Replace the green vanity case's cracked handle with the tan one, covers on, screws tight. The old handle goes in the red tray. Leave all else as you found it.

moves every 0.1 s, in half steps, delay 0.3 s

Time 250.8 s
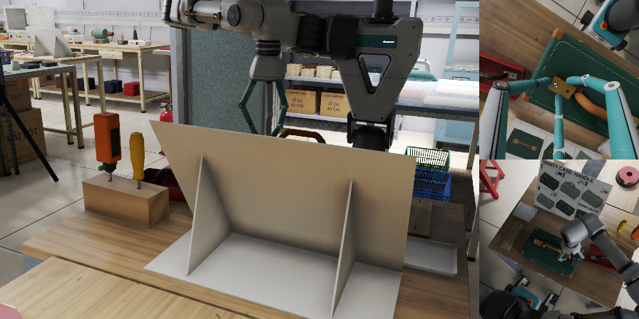C518 R518574514498600501590502456029t500479698i519511699m483510699e459499581

R508498500
R508498500502498498500
R508498502502498498500
R506500502
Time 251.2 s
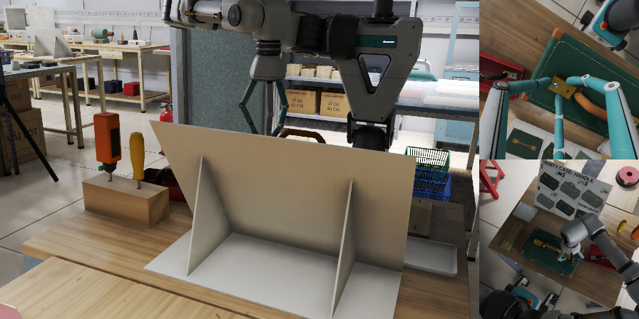C518 R518574514498600501590502456029t500479698i519511699m483510699e459499580

hold
R504502502
hold
hold
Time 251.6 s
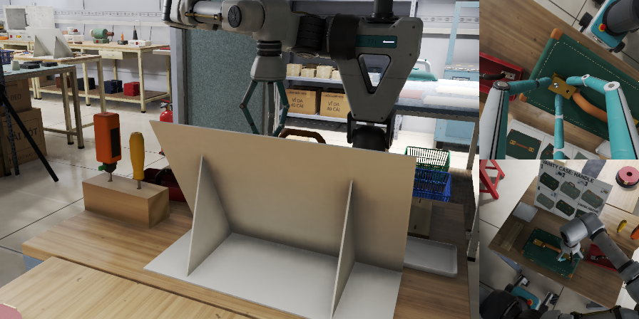C518 R519574514499600502590501457029t500479698i519511699m483510699e459499580

Rt500508498i482493494m517494494
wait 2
R502498500
R502500500
hold
R502502500
R502502500
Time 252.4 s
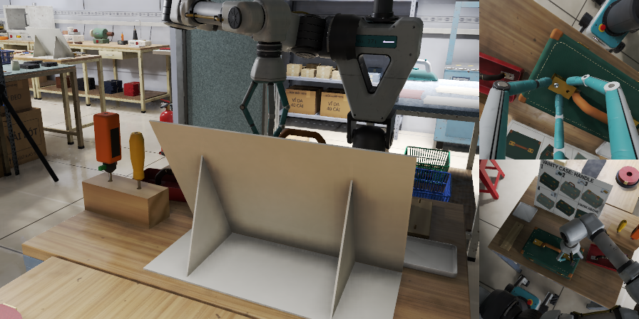C518 R519575514499600502590501457029t500479698i519511699m483510699e459500580

R502502500
R502502500
R504502500e498498508
R504502502
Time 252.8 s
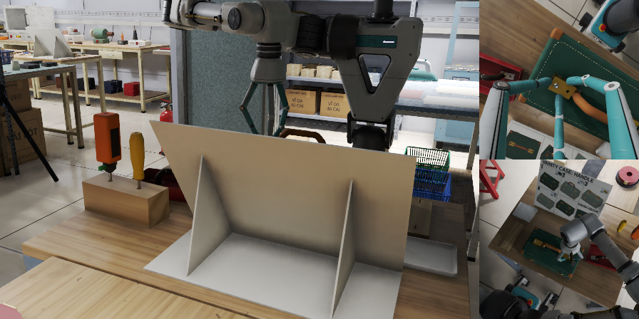C518 R519575514499600502590501457029t500479698i519511699m483510699e459500580

R504502502
R504502502
R502502500
R502502500
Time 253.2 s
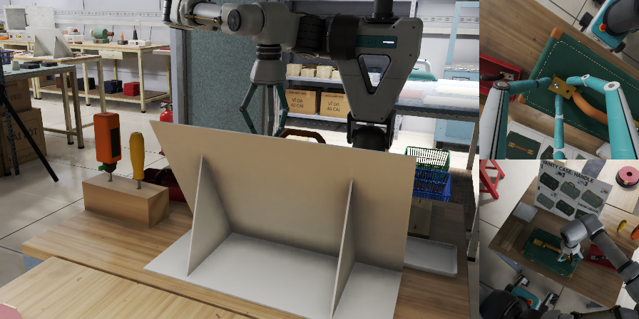C518 R519576514499600502590501457029t500479698i519511699m483510699e459500580

R502504500
R502498500
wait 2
Rt500507498i482494494
hold
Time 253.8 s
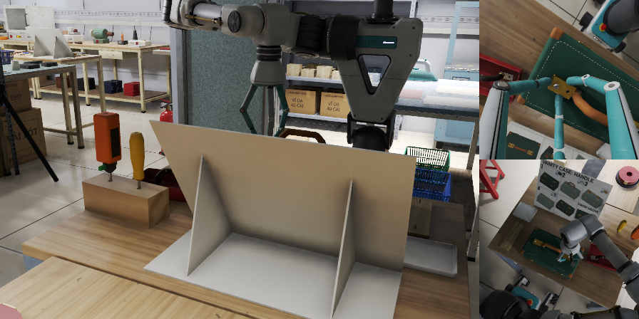C518 R519577514500600502590501457029t500479698i519511699m483510699e459500580

hold
Rt500505499i486496496m513496496
R504498502t500502500i495498499m504498499
Rt500499500i501500500m499500500
Rt500499500i501501500m499501500
Rt500498500i502501500m499501500
Rt500498500i502501500m499501500
Rt500496500i503502500m497502500
Rt500498500
Rt500498500i502501500m496503500
Rt500499500m497502500
Rt500498500i501501500
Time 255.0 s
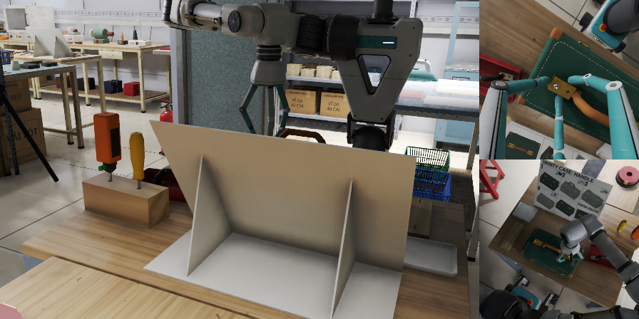C518 R519577514499600502590501457036t500475699i522513699m480512699e459500580

Rt500498501
Rm499500500
hold
hold
R502494500
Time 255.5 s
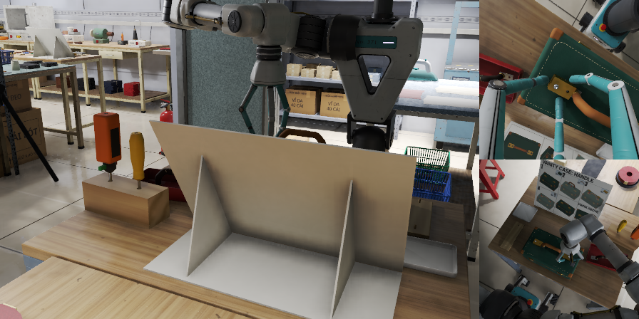C518 R519577514499600502590501457044t500471700i525515699m476514699e459500580

R502490500
R502482500
R502476500
R500466500
R498458500
R494450502500496500500
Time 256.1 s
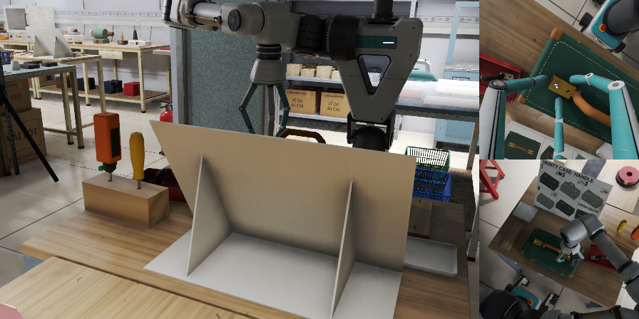C518 R519576514499600502590501457045t500471700i525515699m475514699e459499580

R486444500500492500500
R472440493500482500500
R458440487498474502500t500497500i503501500m497502500
R447440480498468502500t500492500i507504500m493504500
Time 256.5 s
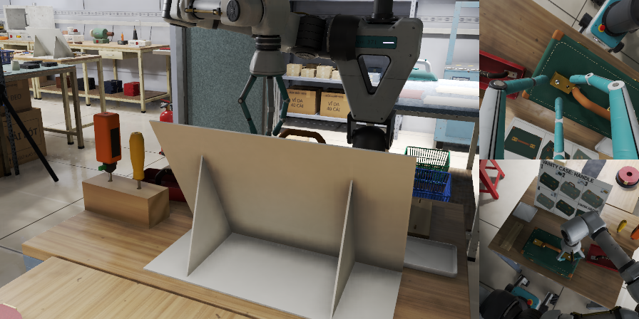C518 R518569514500600502591501458045t500471700i525515699m475514699e459497582

R437442478498464502500t500490500i508505500m492505500
R429450476500460502500t500493500
R423460474500458502500e499498518
R419470474500456502500
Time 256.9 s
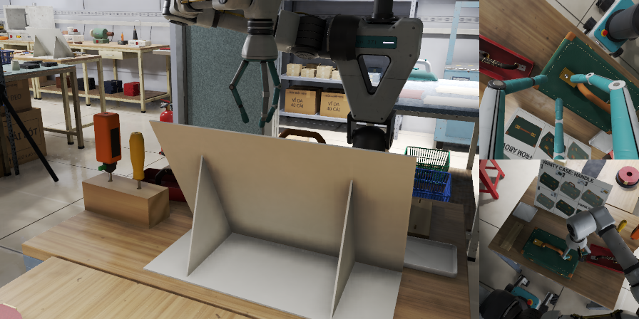C518 R512561513499600501595501468051t500468700i527516699m472516699e459496584

R417474474500456502500i501500500
R417476474498456500500
R415476473498456500500
R415478471500456502500
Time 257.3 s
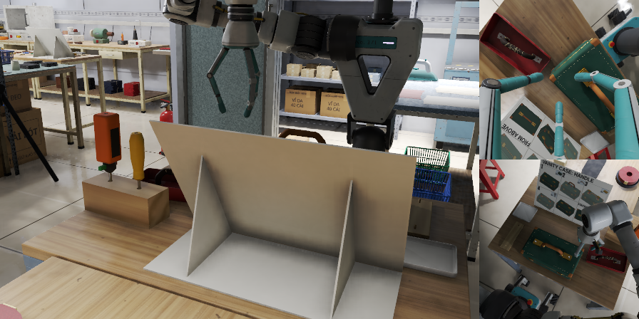C518 R498554509499600501600501493064t500461700i533520699m467519699e459496587

R415478471500456502500
R419480472500456502500
R423480472500456502500
R421480474498456502500
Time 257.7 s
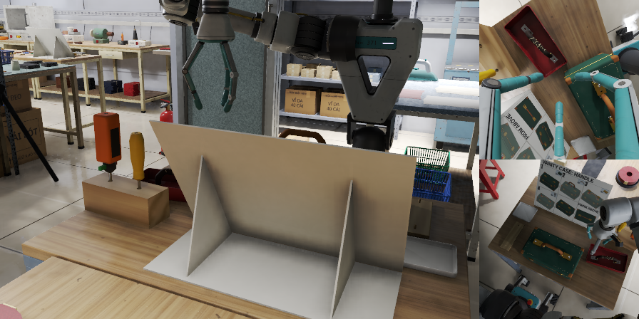C518 R484551505499600500599501517064t500461700i533519699m467519699e459497587

R421478472498456502500
R419478474498456502500e503494482
R419478474500456502500e505490478
R421478474500456502500e507486476
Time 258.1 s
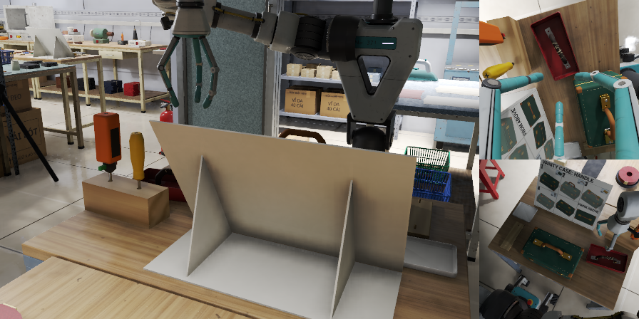C518 R471548500499600500592501540064t500461700i533519699m467519699e459497584

R423480474500456502500e507490472
R421480474500456502500
R421478474498456502500
R421484470498460502500
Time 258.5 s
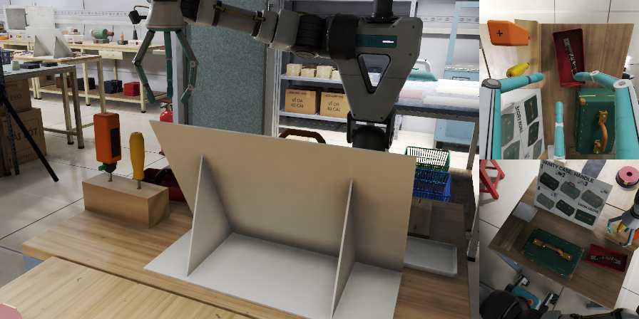C518 R457545496499600499580501561064t500461700i533519699m467519699e460495580

R421490462498466502500
R421496454500470502500
R423500452500472502500
R433510458500476502500
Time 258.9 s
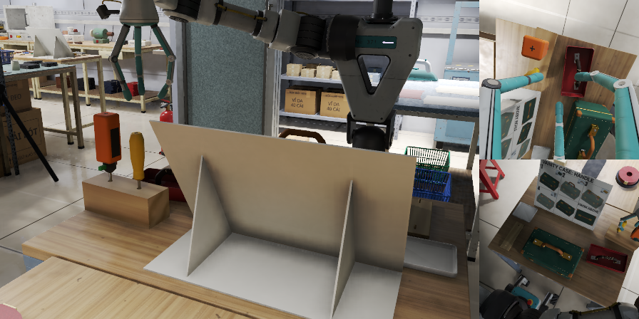C518 R445543493500600499565501576064t500461700i533519699m467519699e461494576

R445524466498482502500
R467548477498488502500
R484570488
R494588496
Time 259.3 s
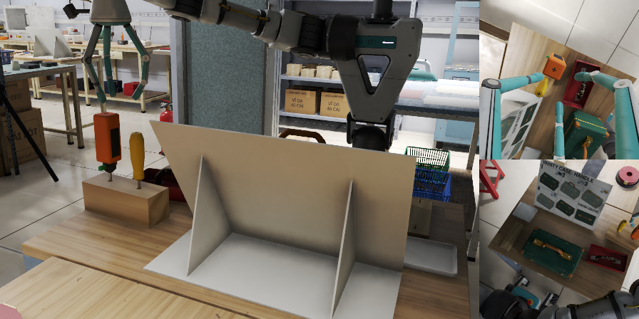C518 R432543485500600499553501585064t500461700i533519699m467519699e464493564

R500594500
R502592502500500502500
R502586500
R502576502
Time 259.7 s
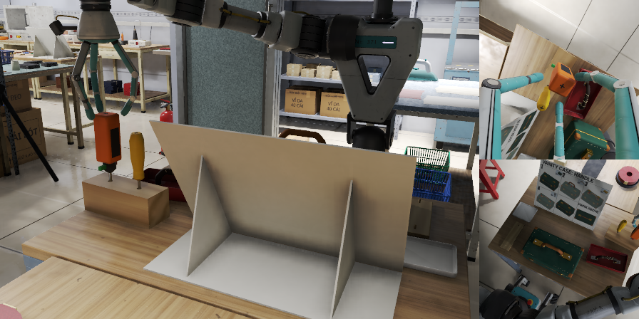C518 R428553482500600499548501588064t500461700i533519699m467519699e464497561

R504570502
R504560502
R502552502
R502542502
